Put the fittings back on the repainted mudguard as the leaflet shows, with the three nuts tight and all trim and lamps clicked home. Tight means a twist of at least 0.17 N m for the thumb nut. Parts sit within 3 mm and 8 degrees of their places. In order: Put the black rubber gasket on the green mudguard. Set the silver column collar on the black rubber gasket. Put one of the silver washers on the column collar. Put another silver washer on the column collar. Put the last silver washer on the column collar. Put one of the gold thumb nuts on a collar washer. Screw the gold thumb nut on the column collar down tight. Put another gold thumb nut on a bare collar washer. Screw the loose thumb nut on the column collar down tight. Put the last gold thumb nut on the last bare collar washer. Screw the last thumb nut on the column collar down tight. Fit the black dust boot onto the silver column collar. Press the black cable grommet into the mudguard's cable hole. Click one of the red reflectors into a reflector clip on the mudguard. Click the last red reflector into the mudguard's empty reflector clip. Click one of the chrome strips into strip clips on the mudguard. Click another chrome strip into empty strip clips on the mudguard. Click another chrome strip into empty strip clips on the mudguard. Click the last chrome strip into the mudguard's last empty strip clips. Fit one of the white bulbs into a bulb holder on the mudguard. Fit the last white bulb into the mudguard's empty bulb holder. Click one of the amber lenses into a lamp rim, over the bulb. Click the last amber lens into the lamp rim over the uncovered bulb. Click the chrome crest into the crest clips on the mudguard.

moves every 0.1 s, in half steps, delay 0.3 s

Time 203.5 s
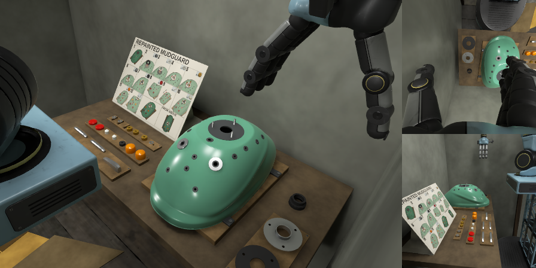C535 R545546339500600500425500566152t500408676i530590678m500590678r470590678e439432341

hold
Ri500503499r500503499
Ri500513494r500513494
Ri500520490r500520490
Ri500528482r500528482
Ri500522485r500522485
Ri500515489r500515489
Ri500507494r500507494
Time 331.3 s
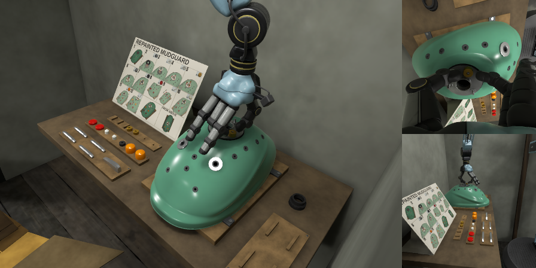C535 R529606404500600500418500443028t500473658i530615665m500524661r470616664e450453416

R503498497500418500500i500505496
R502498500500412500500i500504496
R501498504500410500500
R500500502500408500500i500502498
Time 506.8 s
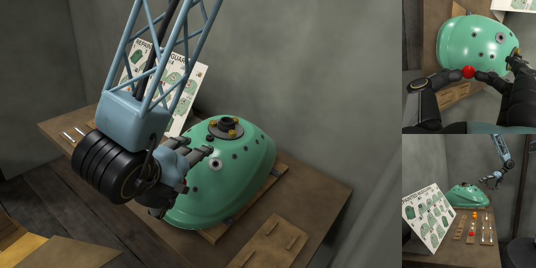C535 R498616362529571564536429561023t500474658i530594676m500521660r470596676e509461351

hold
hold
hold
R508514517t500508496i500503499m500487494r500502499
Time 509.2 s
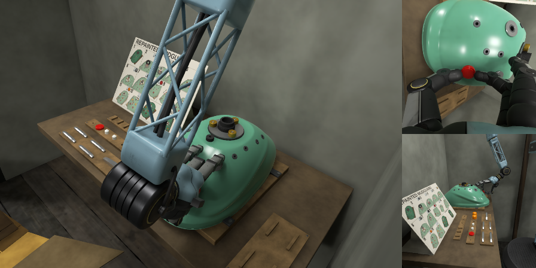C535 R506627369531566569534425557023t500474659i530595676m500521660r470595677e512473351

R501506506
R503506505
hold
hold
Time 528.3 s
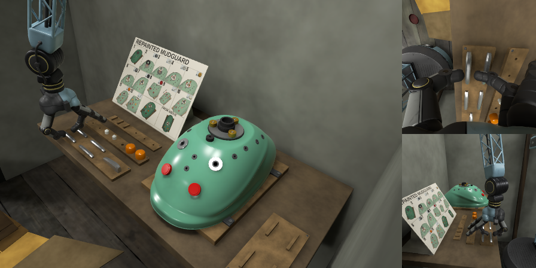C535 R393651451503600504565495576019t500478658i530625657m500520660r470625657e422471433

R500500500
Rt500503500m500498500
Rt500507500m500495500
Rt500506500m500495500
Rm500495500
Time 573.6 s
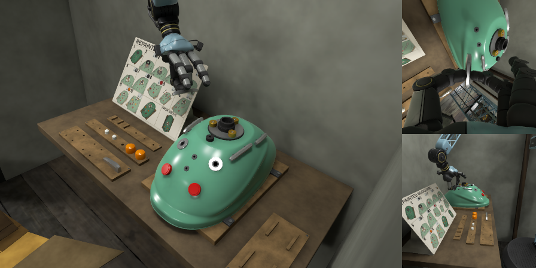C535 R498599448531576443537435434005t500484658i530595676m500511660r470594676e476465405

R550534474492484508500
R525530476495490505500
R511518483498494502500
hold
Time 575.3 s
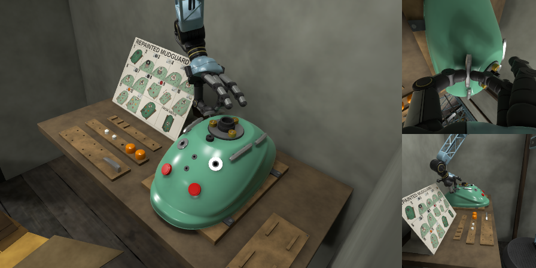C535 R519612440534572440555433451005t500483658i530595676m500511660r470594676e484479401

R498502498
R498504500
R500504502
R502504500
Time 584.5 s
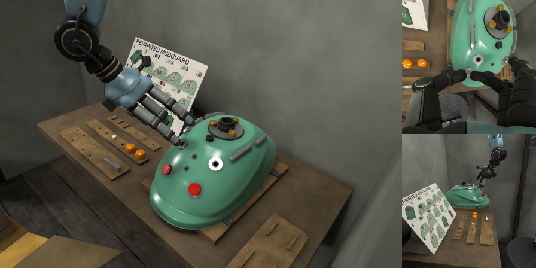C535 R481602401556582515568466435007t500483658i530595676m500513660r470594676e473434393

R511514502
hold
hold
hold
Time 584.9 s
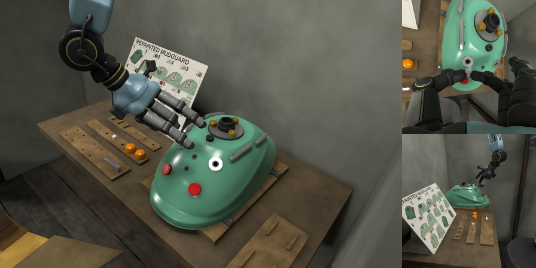C535 R487603398560578516568461438007t500483658i530595676m500513660r470594676e476437392

hold
hold
R513516503t500508496i500502499m500488494r500502499
R524534507t500510495i500501500m500485492
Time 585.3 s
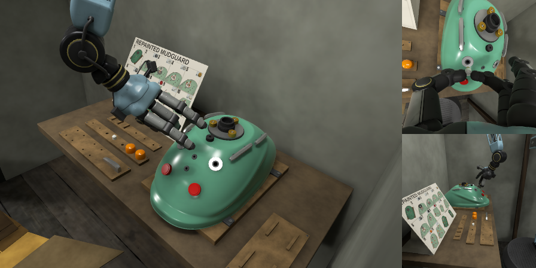C535 R488604398560578516568461438007t500483658i530595676m500513660r470594676e476438393

R526536506r500501500
R522528505t500510494m500484491
R513518503i500499501
R507510503r500499500
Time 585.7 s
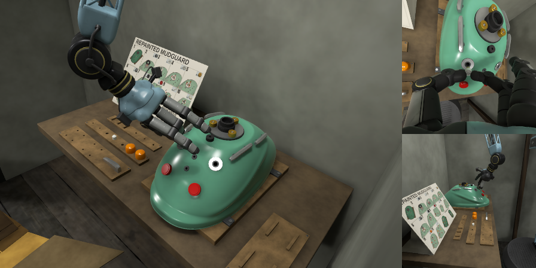C535 R491608399560578516568461438007t500483658i530596676m500513660r470595676e478441393

R505504503
R505498505
R504498501
R503500495
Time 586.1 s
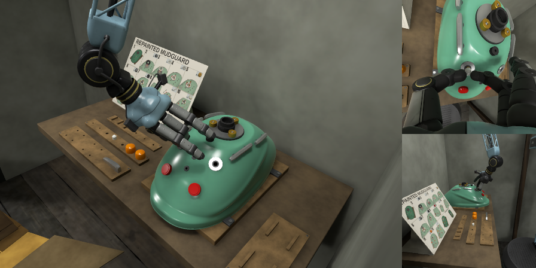C535 R493612399560578516568461438007t500483658i530595676m500513660r470595676e480445393

R499504494
R497506495
R496504501
R497500505
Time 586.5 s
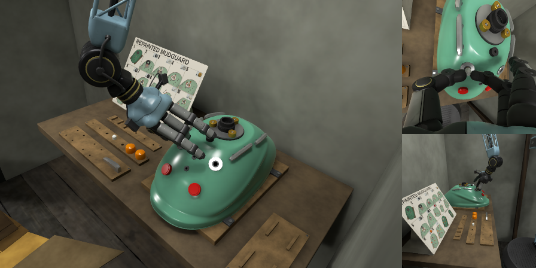C535 R494612399560578516568461438007t500483658i530595677m500513661r470595676e480445393

R499498506
R503496505
R504498501
R501502496
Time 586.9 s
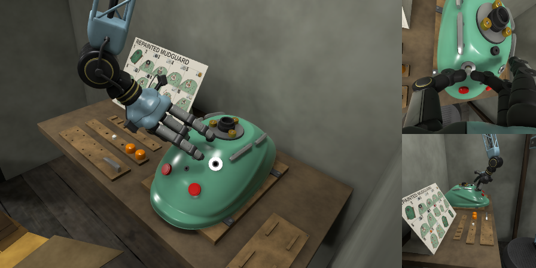C535 R493612399560578516568461438007t500483658i530595677m500513661r470595676e480446394

R502506498
R504508499
R506508501
R504506501
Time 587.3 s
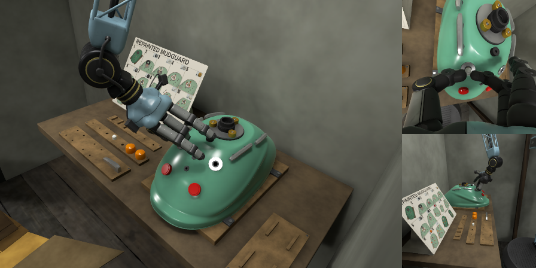C535 R494613399560578516568461438007t500483658i530595677m500513661r470595676e480446393

R504506501
hold
hold
R502502500t500508496i500499500m500487493r500499500
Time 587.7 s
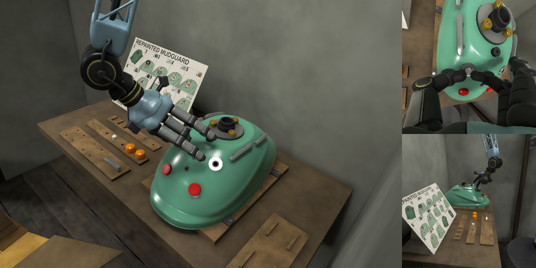C535 R494613400560578516568461438007t500483658i530595677m500513661r470595676e481447394

R500498498t500506497m500489495
R495494497t500505497m500491495
R493490495t500504498m500493496
R489486496i500501499m500494496r500501500
R491486496i500503499r500503499
R496494499i500505498m500499501r500505498
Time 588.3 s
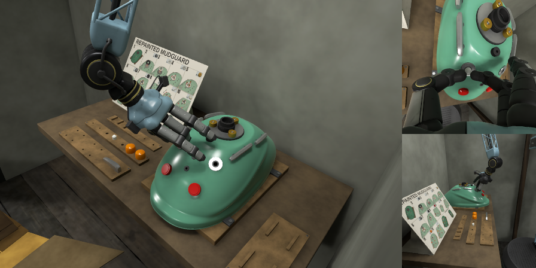C535 R494613400560578516568461438007t500483658i530594677m500513661r470594676e481447393

Rt500500501i500530481m500502502r500530481
R498500500t500503501m500499502
Rt500504501
Rt500505501
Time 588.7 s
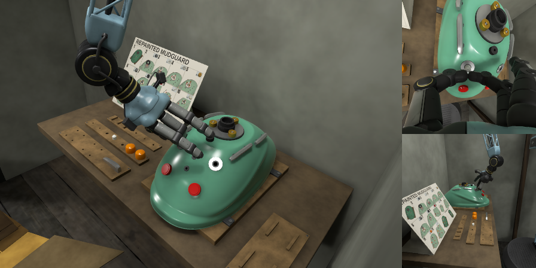C535 R493611399560578516568461438000t500486657i530597675m500507658r470596675e480445393

Rt500501499r500501499
R492494500498496500500t500499499m500500499
R477482505492490502500t500495499m500505499
R463480517485484506500t500491500m500510500r500501499
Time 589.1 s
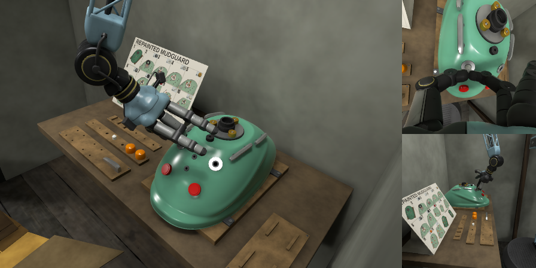C535 R492611399560578516568461438000t500488658i530624658m500508660r470624658e480445393

R449486530481480508500t500491500m500511500
R443496540479476509500t500493500
R445504545477472509500
R448510549478472511500
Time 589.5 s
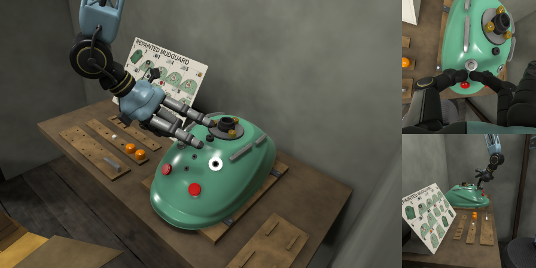C535 R488608401557580516573459445005t500484658i530624657m500512660r470624658e475440396

R448510551480472511500
R448512551482472512500
R448516551482472512500
R450518550482472510500
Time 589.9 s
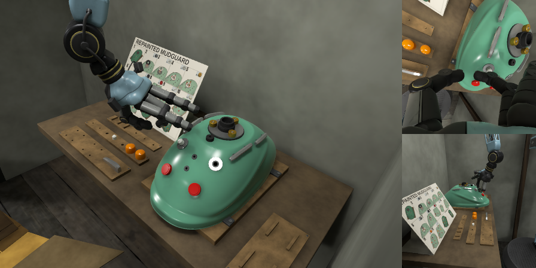C535 R475609410549586513584457468019t500478658i530624657m500520660r470625657e461435404

R450518552482470512500
R450518552484470512500
R451522548486470511500
R451526546486470511500
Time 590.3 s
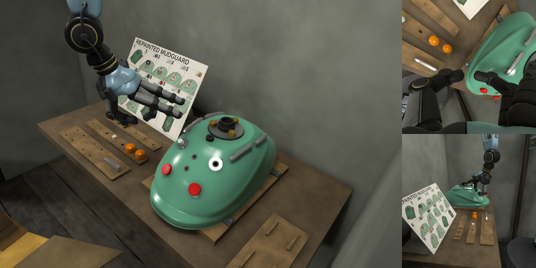C535 R464612421539591511592461493019t500478658i530624657m500520660r470625657e447434412

R455528547487470513500
R458528549489468513500
R458532549489468513500
R457536547491468512500
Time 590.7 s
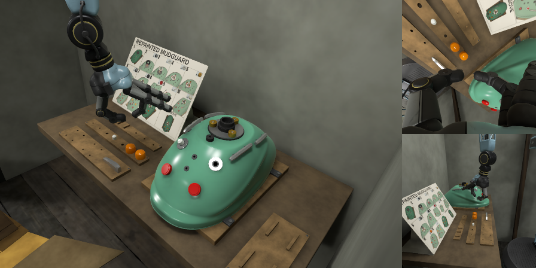C535 R453618432529595508594470518019t500478658i530624657m500520660r470625657e432436419

R458540549492470512500
R463544543492470512500
R464550539492468512500
R467554536493468514500
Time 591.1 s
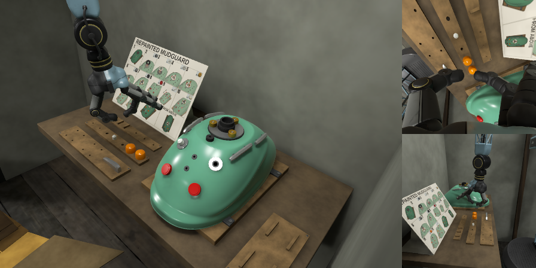C535 R443625443518598505588482543019t500478658i530624657m500520660r470625657e416443426

R476558530495468513500
R486556520497472513500
R494548508498482511500
R498532502501490506500
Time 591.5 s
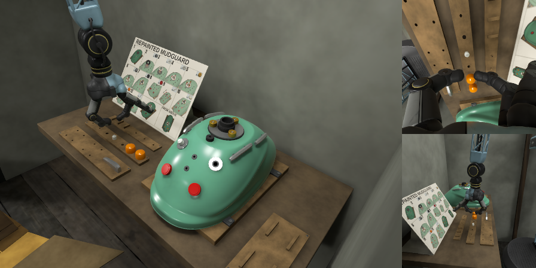C535 R434636451507600501577494564019t500478658i530624657m500520660r470625657e408455432

hold
hold
hold
hold
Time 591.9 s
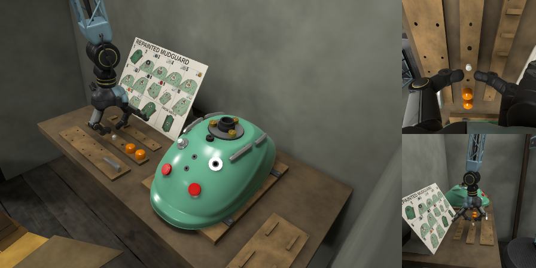C535 R432646454500600499566500575019t500478658i530624657m500520660r470625657e414465433

R500520498
R502536498
R503534497
R502520498
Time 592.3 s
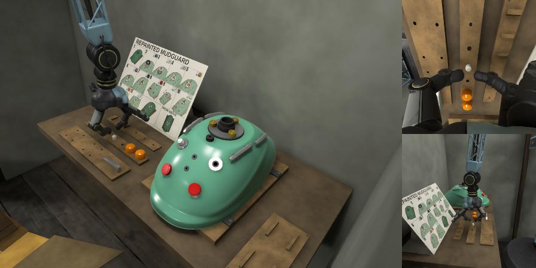C535 R432646454500600500566500575019t500478658i530624657m500520660r470625657e416465433

R500506500500500500500
hold
hold
Rt500503500m500499500
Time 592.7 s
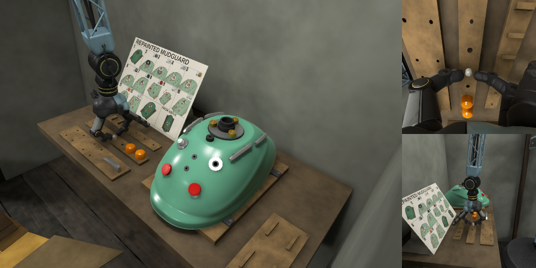C535 R432653454500600500566500575019t500478658i530624657m500520660r470625657e418471434

Rt500507500m500495500
Rt500506500
Rm500495500
Rt500498500m500495500
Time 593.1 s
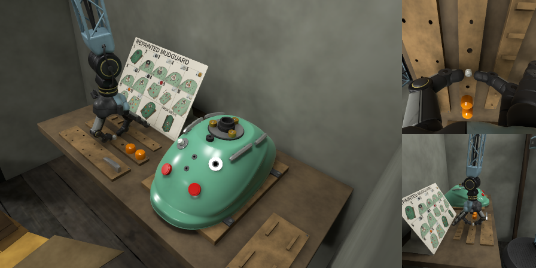C535 R432653454500600500566500575019t500478658i530624657m500520660r470625657e417471434

Rt500499499m500498499
Rt500501498i500498502m500496497r500496504
Rt500503498i500495504r500493506
Rt500504499i500493506m500497499r500493506
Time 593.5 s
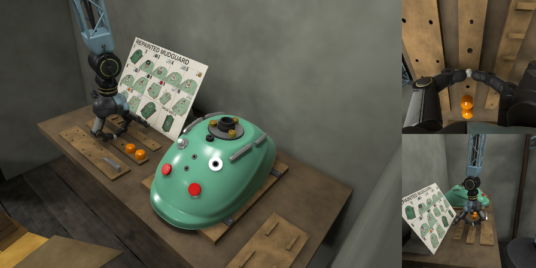C535 R432653454500600500566500575010t500482658i530624657m500515660r470625657e417471434

R500496500i500494505r500494505
R500488500i500493505r500494505
R502480500t500504499i500494505m500495498r500493505
R502476498502498500500t500504498i500493505m500493497r500495504
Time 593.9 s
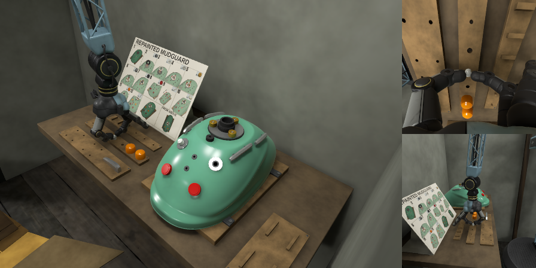C535 R432653454500600500566500575008t500482657i530620661m500514659r470619662e417471434

R502470489506494499500i500492505r500496503
R505464476510490498500t500505498i500494504r500495503
R509462467514488497500i500494504r500497502
R511466460514488497500i500493504m500492496r500498501
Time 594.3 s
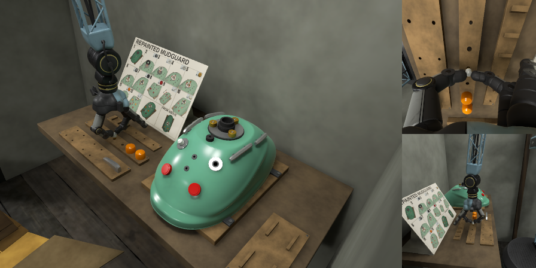C535 R433649454500600501565499576008t500483658i530613667m500514660r470612667e418467433

R511468460516486496500i500495503r500496502e597474457
R515464447518484496500e592472452
R519456430521480493500i500498501r500495503e600472442
R526452416523476491500t500505497r500495503
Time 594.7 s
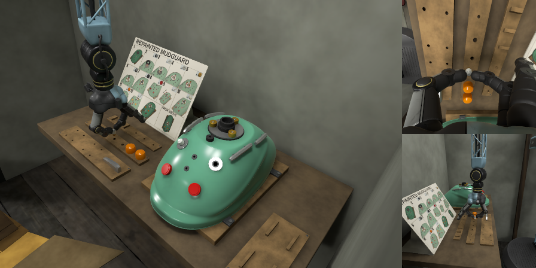C535 R434641448503599510558491581007t500484658i530605672m500514660r470608670e436458426

R531452411522474489500
R535454410520474489500i500498501
R539452411520474487500
R545452410517474486500
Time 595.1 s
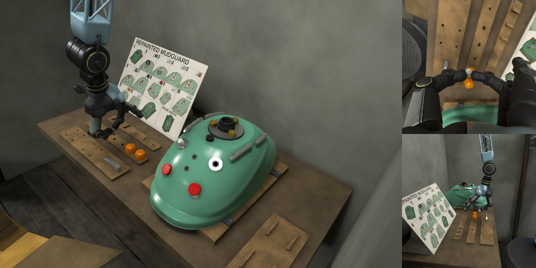C535 R439632434506597525544475586007t500483658i530601674m500514660r470603673e457451415

R549456411515474486500
R552460414513474485500
R559464415512474483500
R568466419511476483500
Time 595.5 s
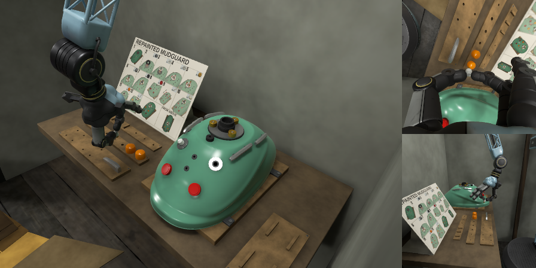C535 R447621415508591541523459588007t500483658i530599675m500514660r470600674e473448401

R575468423509476484500
R582470428506476482500
R587472433504476481500
R593474440502476483500
